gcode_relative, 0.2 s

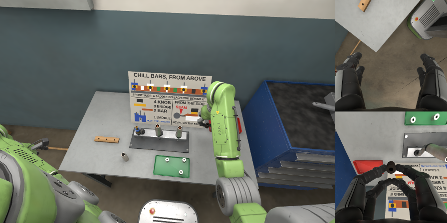R 509 -153 1016, 18 -4 -98, 0 100 -4, 15, tips 18 -15 146, 18 16 146, -18 7 146, -18 -4 146. L 241 520 1019, 1 0 -100, -76 -65 0, 126, tips 18 74 147, 18 -74 146, -18 -74 147, -18 74 147. Base. Head 5 55. Camera 104 7 1656, 57 5 -82, 9 -100 0

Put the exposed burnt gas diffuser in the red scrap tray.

T1 G91 G1 X13.6 Y-30.5 Z-19.1 A-0.1 B-1.1 C0.1 S0.2
